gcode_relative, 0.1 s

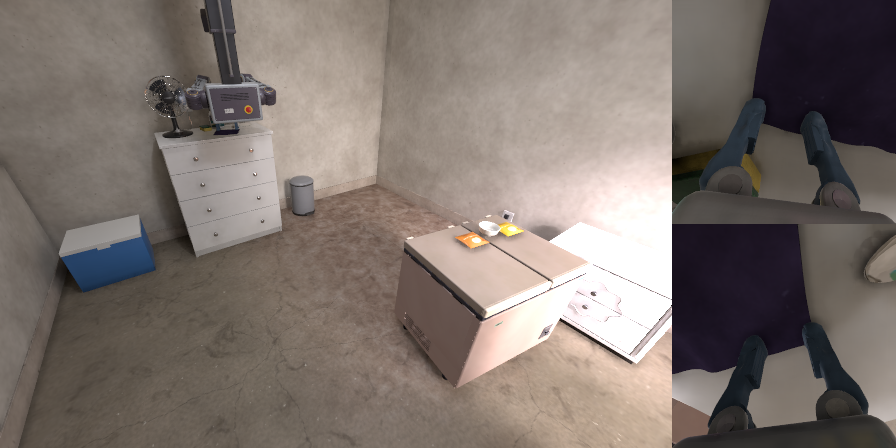R 468 -25 973, 0 0 -100, 98 -22 0, 32. L 498 113 971, 0 0 -100, -98 21 0, 32. Base. Camera -1966 176 1457, 79 -34 -51, -40 -92 0

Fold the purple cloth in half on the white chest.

T1 G91 G1 X0.0 Y0.0 Z-1.6
T2 G91 G1 X0.0 Y0.0 Z-1.1
